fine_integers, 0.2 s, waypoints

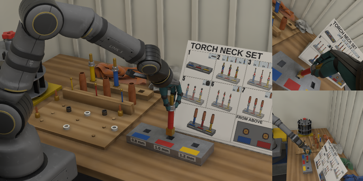R 452 -246 145, 0 0 -100, 98 -18 0, 14, tips 10 27 105, 18 54 106, 3 55 106. Base. Camera -610 -789 792, 76 47 -45, 51 -86 -5
45210,-24598,14488,24100,20140,41,1421,1037,2745,10543,1844,5350,10569,293,5500,10599,0,0,0

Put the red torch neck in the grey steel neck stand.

45176,-24590,13768,24202,20030,43,45,1132,4079,10148,1780,4804,10473,348,4743,10308,16,16,0
